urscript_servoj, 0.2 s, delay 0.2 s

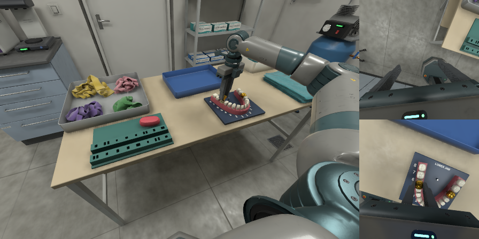R joints 86 69 -78 91 -91 98 16, 579 -535 83, 0 0 -100, 10 -99 0, 25. L joints 118 71 -86 116 113 -113 69, 440 421 264, 0 0 -100, 33 -94 0, 128. Torso joints 628. Base. Head -28 44. Camera 127 -38 517, 64 -33 -69, -46 -89 0
servoj([1.5008, 1.2053, -1.3654, 1.5897, -1.5966, 1.7058, 0.2796]) # right
rq_move(204) # right
servoj([2.0570, 1.2470, -1.5029, 2.0301, 1.9669, -1.9667, 1.2072]) # left
rq_move(0) # left
set_torso([0.628])
set_base([0.000, 0.000, 0.0000])
set_head([-0.4810, 0.7636])

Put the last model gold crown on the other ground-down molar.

servoj([1.4854, 1.2078, -1.3691, 1.5962, -1.6015, 1.6879, 0.2829]) # right
rq_move(255) # right
set_base([0.000, 0.000, -0.0002])
set_head([-0.4796, 0.7630])
